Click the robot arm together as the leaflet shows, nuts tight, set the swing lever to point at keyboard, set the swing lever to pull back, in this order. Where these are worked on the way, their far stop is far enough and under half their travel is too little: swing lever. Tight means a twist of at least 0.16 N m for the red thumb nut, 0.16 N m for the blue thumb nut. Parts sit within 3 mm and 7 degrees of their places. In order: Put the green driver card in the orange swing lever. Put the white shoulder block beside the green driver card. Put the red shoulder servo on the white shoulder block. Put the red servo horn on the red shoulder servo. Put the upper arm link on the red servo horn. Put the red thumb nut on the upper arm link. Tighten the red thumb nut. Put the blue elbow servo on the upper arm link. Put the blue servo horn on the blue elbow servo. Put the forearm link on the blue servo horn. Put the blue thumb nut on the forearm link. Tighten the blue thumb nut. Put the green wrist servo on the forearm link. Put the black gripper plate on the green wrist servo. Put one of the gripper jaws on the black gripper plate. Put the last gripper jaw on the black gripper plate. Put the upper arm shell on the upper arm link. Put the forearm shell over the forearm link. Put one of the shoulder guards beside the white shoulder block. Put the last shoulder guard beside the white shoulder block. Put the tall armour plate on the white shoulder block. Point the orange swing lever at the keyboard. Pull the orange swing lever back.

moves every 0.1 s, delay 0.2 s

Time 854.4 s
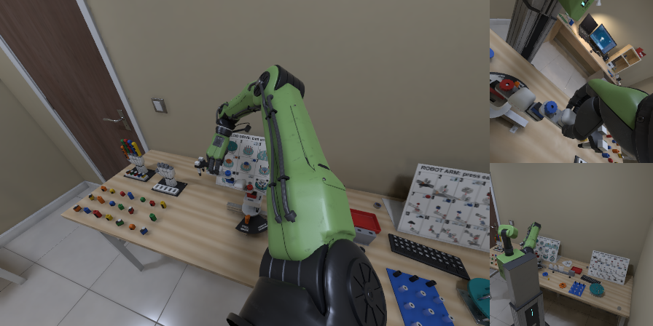C538 R473606377482598507469501405029t515523624i523568626m506567625r490543555e519525344 E445538

hold
hold
hold
R500504500e499504500
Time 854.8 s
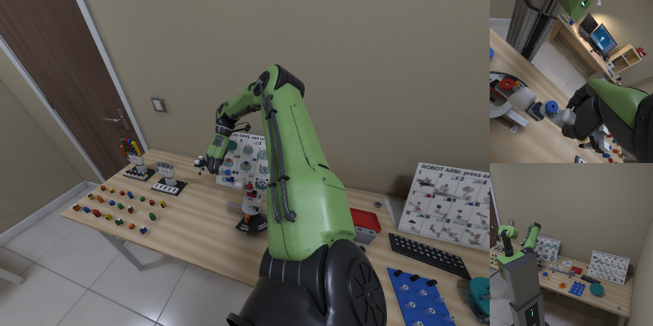C538 R473606377482598507469501405029t515523624i523568626m506567625r490543555e519525345 E445538

R500509500e499509500
R500510500e499511500
R500506500
hold
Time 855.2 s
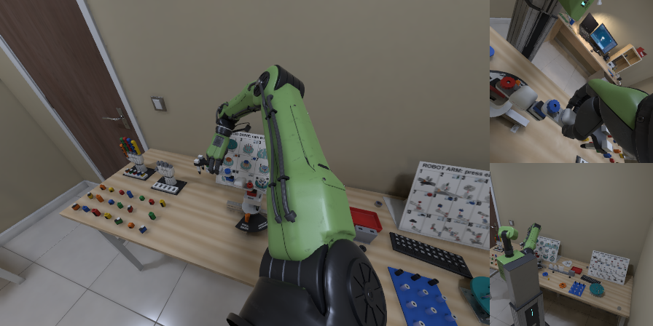C538 R473605377482598507469501405029t514523624i523568625m506567625r490543555e519525345 E445538

hold
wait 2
R500501500
R500497500e499495500
R500496500e498493501
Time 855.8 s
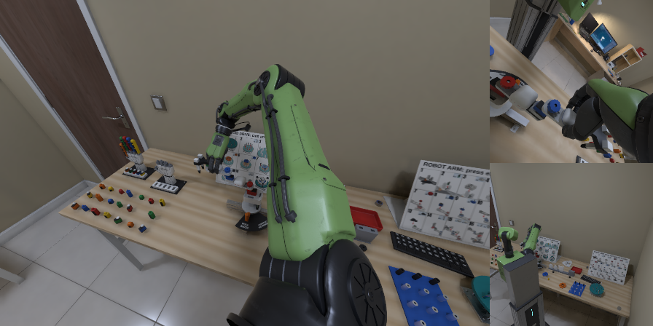C538 R473605377482598507469501405029t514523624i523568625m506567624r490543555e519525345 E445538

R500497500
hold
hold
hold
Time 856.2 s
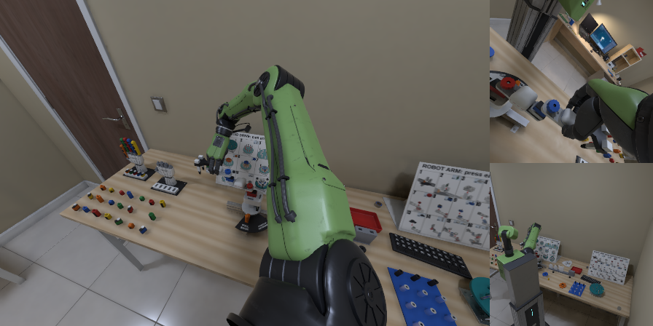C538 R473606377482598507469501405030t515523624i523568626m506567625r490543555e519525345 E445538

Rt500509499i500496499m500496499
Rt500503500i500499500m500499500
Rt500499500i500501500m500501500
Rt500498500i500502500m500502500
Rt500497500i500503500m500503500
Rt500496500i500505500m500505500
Ri500506500m500505500r500498505
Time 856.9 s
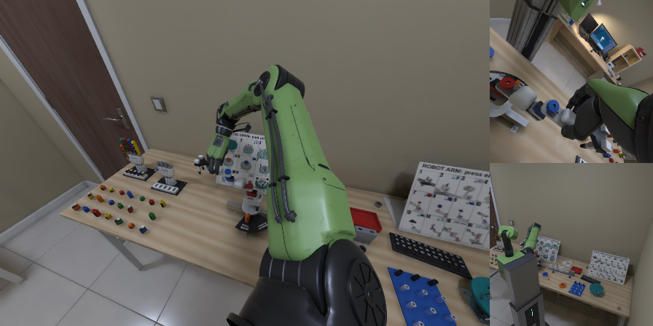C538 R473606377482598507469501405034t515521625i524570626m506569625r490543555e519525345 E445538

Rm500504500r500499505
Rr500499505
Rr500499505
R500498500r500499505
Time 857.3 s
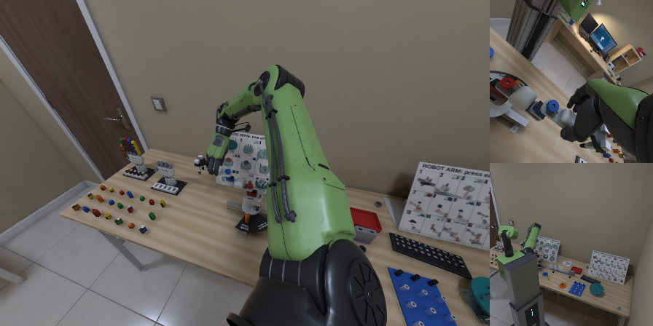C538 R473606377482598507469501405043t515518625i524576626m506575625r490542560e519525345 E445538

R500490500499500499500i500499500r500499504
R501480501498500498500
R507470507497502499500
R516466513496505500500
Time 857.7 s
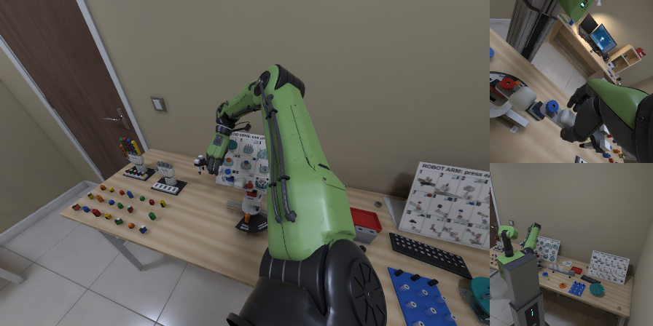C538 R473603377483598506469500405044t515517625i524576626m506575625r490540565e518524344 E445538

R526472519496507502500
R529482519497508502500
R519492512
R506497504
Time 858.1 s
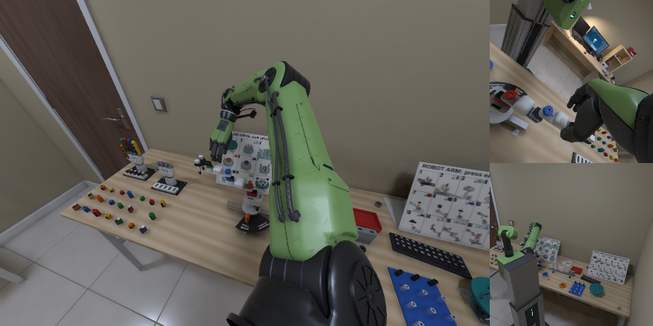C538 R481591383482598502462495408043t515517625i524575626m506576625r490540566e524525345 E445538

R499500500
hold
hold
hold
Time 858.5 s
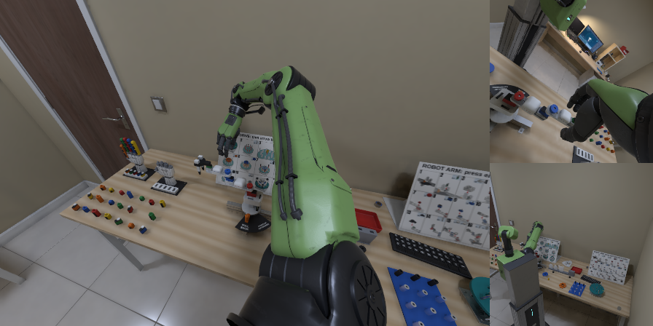C538 R484590385482598502459494409043t515517625i524575626m506576625r490540566e525526345 E445538

hold
hold
Ri500501500
Rt500497501i499506501m500495498
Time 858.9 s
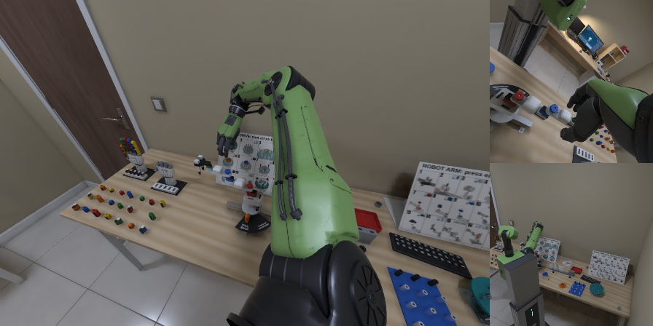C538 R484590385482598502459494409043t515517625i524575626m506576625r490540566e524526345 E445538

R501500500t500487501i497516501m499479486
Rt500478500i495523500m499473470
Rt500476498i494522497m500477456
Rt500483497i494513496m501489469
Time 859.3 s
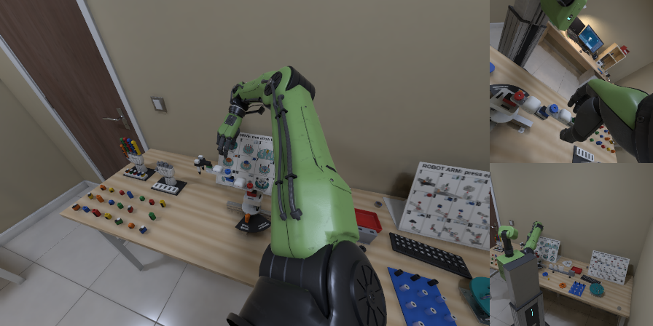C538 R484590385482598502460494409050t515509626i522588627m505560616r490540566e524526345 E445538

Rm501499485
Rm501499494
hold
hold
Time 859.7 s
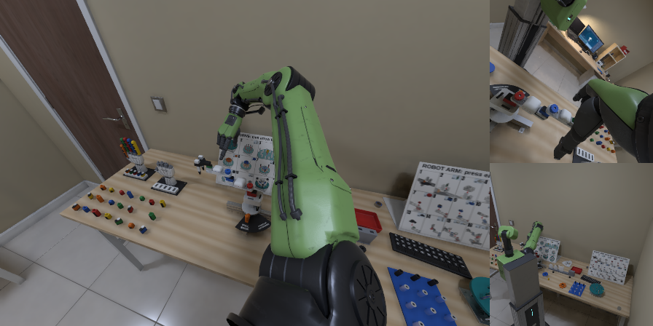C538 R484590385482598502460494409070t515488623i515602625m506544578r490540566e525526345 E445538

Rm500500499
hold
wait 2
B497500503
B490500509
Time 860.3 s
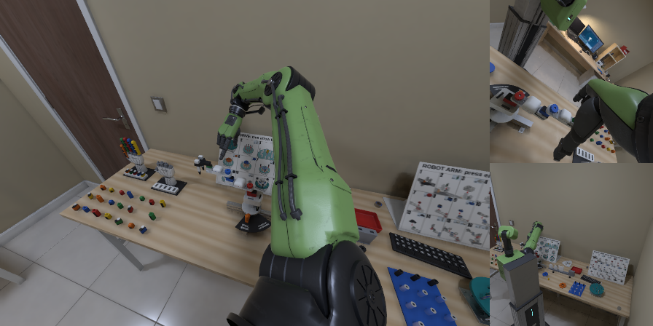C538 R484590385482598502460494409070t515488623i515601625m506543574r490540566e525526345 E445538

B480500518
B470499527
R501498497 B460499536
B452498543
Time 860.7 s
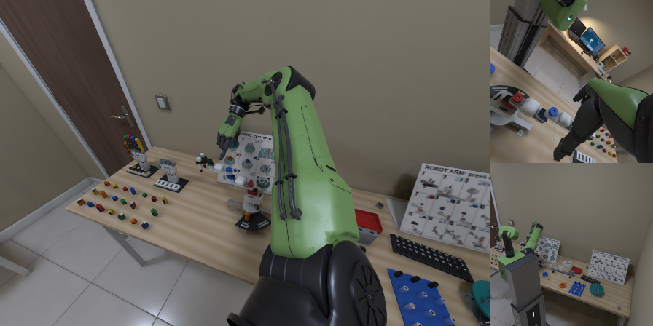C538 R484590385482598502459494409070t515488623i515601625m506543574r490540566e525526344 E445538

B446498549
R500500499 B440497554
B435497558
B431496561
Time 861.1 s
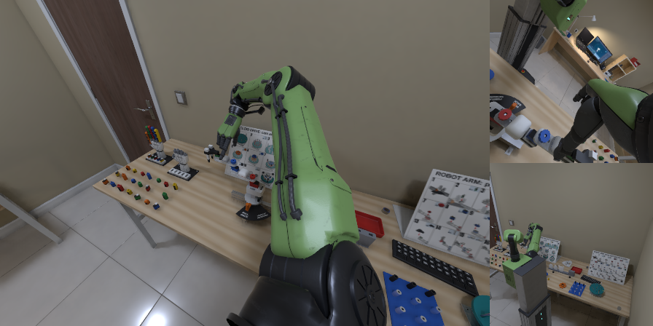C538 R484590385482598502459494409070t515488623i515601625m506543574r490540566e525526345 E445538

R501499499 B428496563
B427496564
B428496563
B431496562
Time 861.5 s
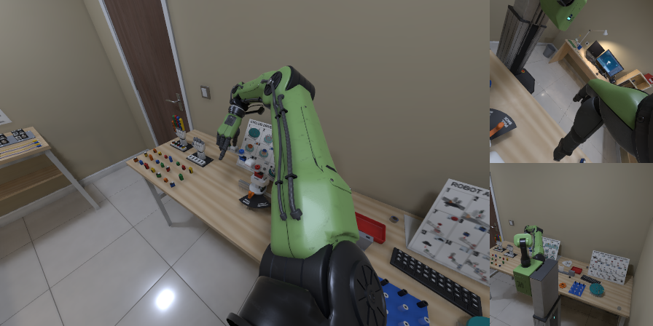C538 R483590385482598502460494409070t515488623i515601625m506543574r490540566e525526345 E445538

B434496558
B438496554
B444497548
B452498541
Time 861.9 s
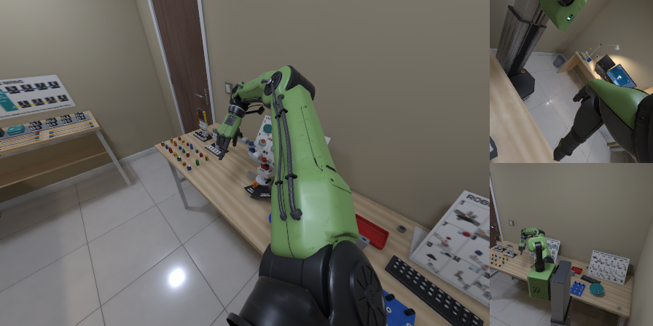C538 R483590385482598502460494409070t515488623i515601625m506543574r490540566e524526345 E445538

B459498535
B468498528
R499501501 B478499519
R500500501 B488499509
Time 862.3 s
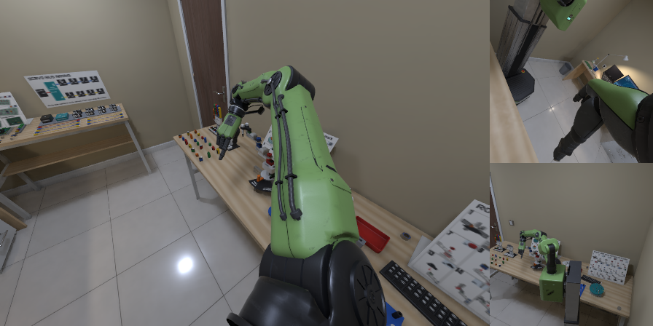C538 R483590385482598502460494409070t515488623i515601625m506543574r490540566e524526345 E445538

B496499500
R500501502 B500499488
B501499471
R501500500 B500499455
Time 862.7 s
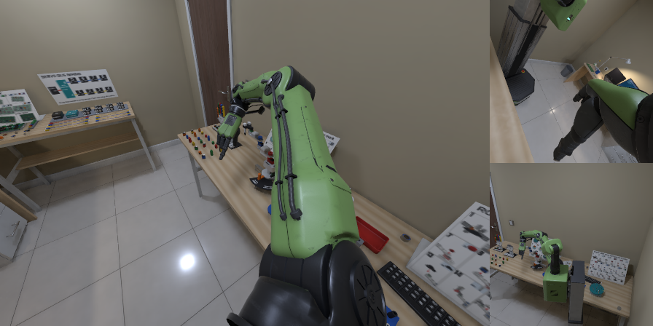C538 R484590385482598502460494409070t515488623i515601625m506543574r490540566e525526345 E445538

R503499499500501501500 B500499441
B500499433
R502500500 B500499429
B500499430
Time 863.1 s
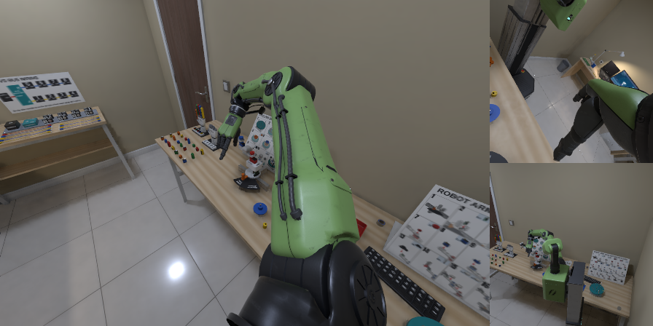C538 R484590385481598502459494409070t515488623i515601625m506543574r490540566e525526345 E445538

B500499435
B499499444
B499499458
R498499499 B499499474
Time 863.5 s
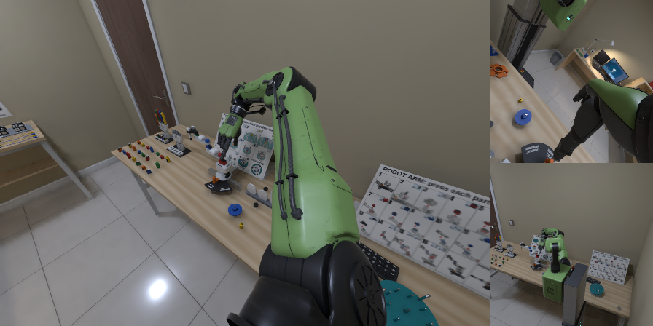C538 R484590385481598502459494409070t515488623i515601625m506543574r490540566e525526345 E445538

B500499490
R496500499
hold
hold
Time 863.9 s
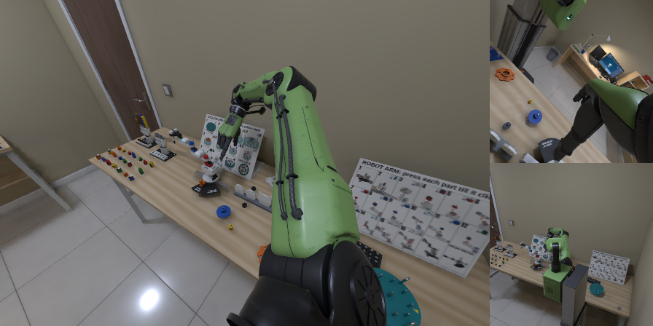C538 R484590385481598502459494409070t515488623i515601625m506543574r490540566e525526345 E445538

hold
B500500500
hold
hold
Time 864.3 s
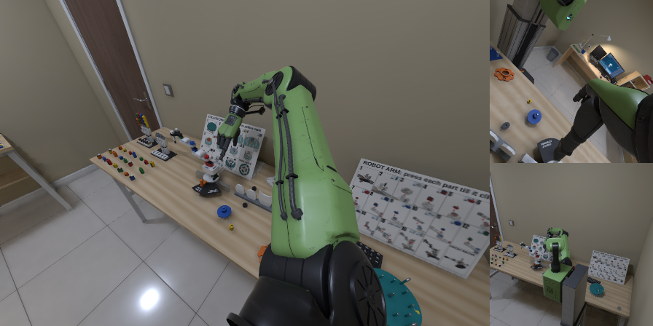C538 R484590385481598502459494409070t515488623i515601625m506543574r490540566e525526345 E445538

hold
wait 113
R500501500
R500506500e500506500
R500514500e500514500
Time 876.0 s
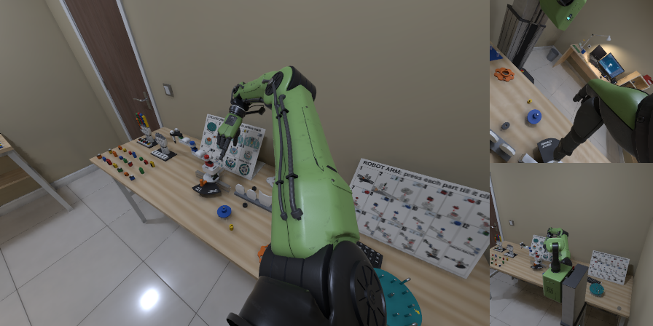C538 R484590385481598502459494409070t515488623i515601625m506543574r490540566e525526345 E445538

R500522500e500521500
R499527500e500523500
R499526500e500523500
R500523500e500523500
